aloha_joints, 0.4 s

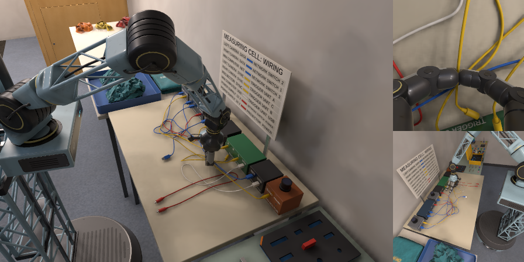R joints 28 58 36 106 -44 36 -47, 679 28 34, -7 11 -99, 16 98 10, 0, tips 0 -11 159, 30 123 159, 0 8 161, -30 123 158. Torso joints 606. Base. Camera 413 -843 909, 19 76 -62, 97 -23 1
[0.484, 1.008, 0.632, 1.843, -0.760, 0.628, -0.826, 0.00, 0.000, -0.011, 0.159, 0.030, 0.123, 0.159, 0.000, 0.008, 0.161, -0.030, 0.123, 0.158, 0.606, 0.000, 0.000, 0.000]

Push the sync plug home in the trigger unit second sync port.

[0.500, 0.980, 0.657, 1.843, -0.735, 0.660, -0.844, 0.00, 0.000, -0.009, 0.158, 0.030, 0.125, 0.157, 0.000, 0.006, 0.159, -0.030, 0.125, 0.157, 0.606, 0.000, 0.000, 0.000]
